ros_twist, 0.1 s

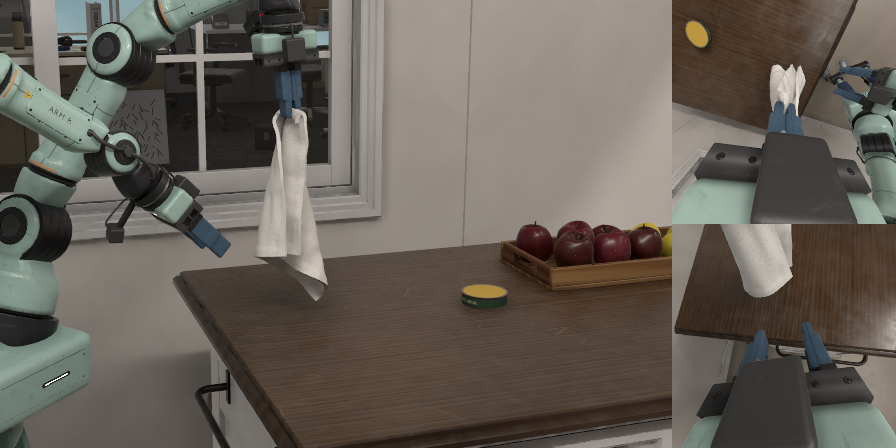R 295 232 164, 35 61 -71, 86 -50 0, 50. L 367 363 363, 8 3 -100, -61 -79 -7, 5. Camera 1193 -1157 617, -43 87 -25, 90 44 1

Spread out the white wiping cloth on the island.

right_twist: {linear: {x: 0.000, y: 0.000, z: 0.000}, angular: {x: 0.00, y: 0.00, z: 0.00}}
right_gripper: {position: 0.050}
left_twist: {linear: {x: 0.000, y: 0.000, z: 0.000}, angular: {x: 0.00, y: 0.00, z: 0.00}}
left_gripper: {position: 0.000}
